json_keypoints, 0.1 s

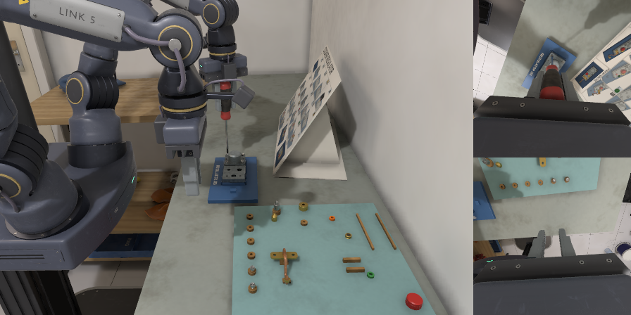R 406 -276 1047, 0 0 -100, 1 -100 0, 24. L 437 115 1037, 0 0 -100, 90 44 0, 29. Base. Camera 498 -761 1350, -4 88 -47, 100 2 -4
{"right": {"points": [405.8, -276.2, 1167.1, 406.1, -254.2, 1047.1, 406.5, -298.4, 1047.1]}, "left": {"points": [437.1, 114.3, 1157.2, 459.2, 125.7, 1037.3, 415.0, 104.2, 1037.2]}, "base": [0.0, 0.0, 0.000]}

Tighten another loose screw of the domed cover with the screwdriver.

{"right": {"points": [405.9, -276.2, 1167.0, 406.2, -254.1, 1047.0, 406.6, -298.3, 1047.0]}, "left": {"points": [437.8, 114.8, 1153.9, 447.3, 120.0, 1033.9, 428.1, 110.7, 1033.9]}}
